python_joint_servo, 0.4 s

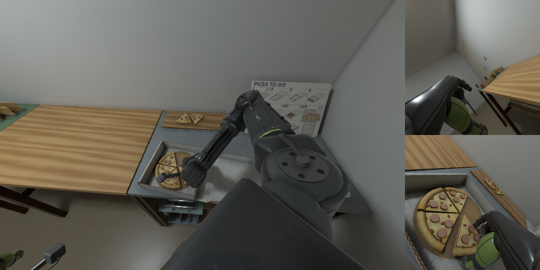R joints 73 50 -118 134 23 -95 132, 338 -225 854, -1 0 -100, 83 -56 -1, 45, tips 16 5 125, 15 88 126, 7 44 67, -10 41 60, -22 40 54. L joints 52 67 -90 136 -29 -86 102, 459 279 1002, 68 19 -71, -68 -18 -71, 57, tips 15 2 125, 15 -96 126, 6 -44 74, -10 -40 66, -21 -39 60. Torso joints 473. Base. Head -44 47. Camera 79 -56 1442, 49 -48 -73, -70 -71 0
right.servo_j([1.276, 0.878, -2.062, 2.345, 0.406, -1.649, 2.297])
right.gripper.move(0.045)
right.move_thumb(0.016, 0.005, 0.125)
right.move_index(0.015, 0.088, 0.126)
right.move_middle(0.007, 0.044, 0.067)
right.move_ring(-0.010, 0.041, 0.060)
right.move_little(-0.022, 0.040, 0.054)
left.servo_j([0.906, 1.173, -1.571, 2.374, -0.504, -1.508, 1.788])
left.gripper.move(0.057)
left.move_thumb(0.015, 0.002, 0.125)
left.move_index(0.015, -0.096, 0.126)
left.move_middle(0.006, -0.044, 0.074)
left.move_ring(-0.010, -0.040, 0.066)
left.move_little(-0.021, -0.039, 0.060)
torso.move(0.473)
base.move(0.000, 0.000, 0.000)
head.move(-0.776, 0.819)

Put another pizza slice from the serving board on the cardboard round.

right.servo_j([1.236, 0.828, -2.033, 2.303, 0.427, -1.686, 2.348])
right.gripper.move(0.030)
right.move_thumb(0.015, 0.008, 0.125)
right.move_index(0.016, 0.085, 0.126)
left.servo_j([0.905, 1.173, -1.571, 2.372, -0.505, -1.507, 1.789])
left.move_ring(-0.010, -0.041, 0.066)
head.move(-0.774, 0.819)
